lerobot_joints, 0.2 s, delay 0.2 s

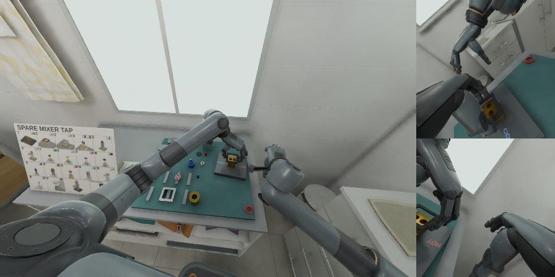R joints 21 44 -47 123 -8 -78 71, 560 -133 113, 34 -4 -94, 93 -10 34, 96, tips 17 -13 122, 29 106 123, 6 107 125, -18 107 121. L joints 42 25 -32 93 70 -83 -40, 570 15 87, 0 0 -100, -3 100 0, 51, tips 17 -11 123, 26 -79 125, 6 -79 125, -14 -43 56. Torso joints 637. Base. Head 15 43. Camera 131 21 598, 71 19 -68, 26 -97 0
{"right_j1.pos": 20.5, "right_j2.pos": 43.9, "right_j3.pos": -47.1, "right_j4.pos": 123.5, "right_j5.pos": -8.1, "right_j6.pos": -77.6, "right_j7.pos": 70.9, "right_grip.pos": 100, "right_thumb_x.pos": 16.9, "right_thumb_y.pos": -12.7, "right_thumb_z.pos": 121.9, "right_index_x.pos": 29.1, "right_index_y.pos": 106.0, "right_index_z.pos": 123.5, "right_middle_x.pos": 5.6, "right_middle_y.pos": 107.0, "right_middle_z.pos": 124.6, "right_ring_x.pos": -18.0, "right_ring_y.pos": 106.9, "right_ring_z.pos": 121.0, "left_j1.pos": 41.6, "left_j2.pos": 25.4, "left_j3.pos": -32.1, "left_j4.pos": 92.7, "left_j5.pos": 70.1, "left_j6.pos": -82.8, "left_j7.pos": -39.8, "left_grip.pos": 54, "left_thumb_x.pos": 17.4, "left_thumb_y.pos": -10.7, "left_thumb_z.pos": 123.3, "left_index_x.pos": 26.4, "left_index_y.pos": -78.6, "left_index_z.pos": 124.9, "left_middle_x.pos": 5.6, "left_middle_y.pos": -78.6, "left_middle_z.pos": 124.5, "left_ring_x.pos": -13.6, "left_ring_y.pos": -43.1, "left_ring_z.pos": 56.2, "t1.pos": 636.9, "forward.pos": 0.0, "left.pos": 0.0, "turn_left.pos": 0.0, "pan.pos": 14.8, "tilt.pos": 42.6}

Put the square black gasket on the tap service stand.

{"right_j1.pos": 20.5, "right_j2.pos": 43.9, "right_j3.pos": -47.1, "right_j4.pos": 123.5, "right_j5.pos": -8.1, "right_j6.pos": -77.5, "right_j7.pos": 70.9, "right_grip.pos": 100, "right_thumb_x.pos": 16.8, "right_thumb_y.pos": -12.6, "right_thumb_z.pos": 122.0, "right_index_x.pos": 29.1, "right_index_y.pos": 105.9, "right_index_z.pos": 123.5, "right_middle_x.pos": 5.6, "right_middle_y.pos": 106.9, "right_middle_z.pos": 124.6, "right_ring_x.pos": -18.0, "right_ring_y.pos": 106.8, "right_ring_z.pos": 121.1, "left_j1.pos": 41.5, "left_j2.pos": 25.0, "left_j3.pos": -31.9, "left_j4.pos": 91.7, "left_j5.pos": 70.8, "left_j6.pos": -82.4, "left_j7.pos": -40.7, "left_grip.pos": 38, "left_thumb_x.pos": 18.5, "left_thumb_y.pos": -22.6, "left_thumb_z.pos": 122.3, "left_index_x.pos": 25.5, "left_index_y.pos": -72.7, "left_index_z.pos": 124.4, "left_middle_x.pos": 5.6, "left_middle_y.pos": -72.8, "left_middle_z.pos": 123.5, "left_ring_x.pos": -13.5, "left_ring_y.pos": -43.1, "left_ring_z.pos": 56.1, "t1.pos": 636.9, "forward.pos": 0.0, "left.pos": 0.0, "turn_left.pos": 0.0, "pan.pos": 14.8, "tilt.pos": 42.6}
